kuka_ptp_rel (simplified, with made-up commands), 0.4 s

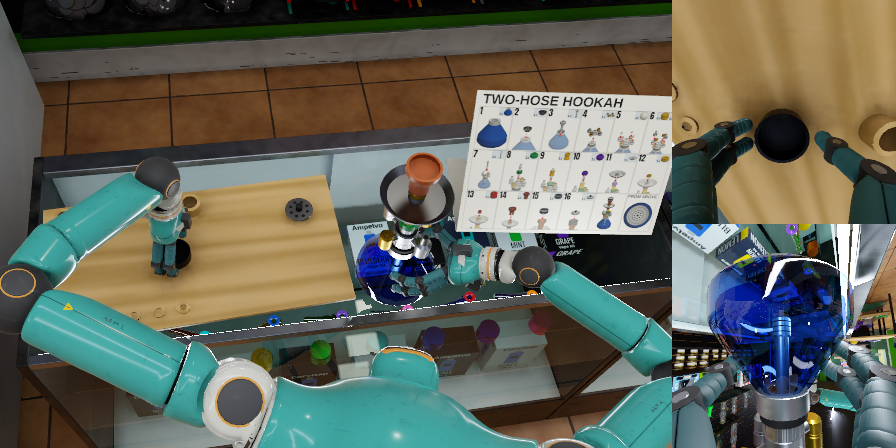R joints 62 56 -52 117 102 -36 -118, 409 31 84, 9 90 -42, -100 8 -2, 94, tips 0 -56 145, 12 61 147, -12 48 146. L joints 117 109 -119 114 -78 76 25, 335 464 35, 0 0 -100, 100 6 0, 67, tips 0 43 145, 12 -42 146, -12 -42 146. Torso joints 486. Base. Camera -257 95 1190, 54 6 -84, 22 -97 7

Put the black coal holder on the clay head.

R: GRIP(78.4)
L: PTP_REL {A1 -0.27, A2 -0.18, A3 -0.11, A4 -0.08, A5 -0.07, A6 -0.39, A7 0.00}
L: GRIP(54.0)
L: SET_thumb({thumb_x 0.0, thumb_y -6.2, thumb_z 0.0})
L: SET_index({index_x 0.0, index_y 6.0, index_z 0.0})
L: SET_middle({middle_x 0.0, middle_y 6.0, middle_z 0.0})
